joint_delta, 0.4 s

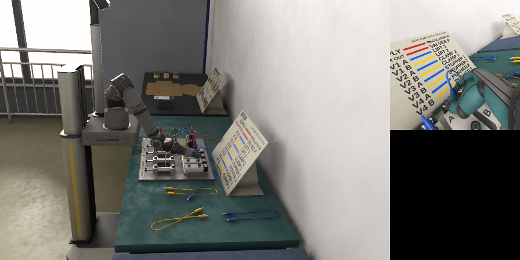R joints 78 54 33 117 135 42 -116, 499 -237 91, 78 47 -43, 51 -86 0, 2, tips 15 28 90, 15 48 91, 5 38 52. Torso joints 592. Base. Camera 345 -1685 832, 8 92 -39, 100 -6 6

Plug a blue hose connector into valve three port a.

R486477497513529479487498t500508496i502492495m500499501 B500500500
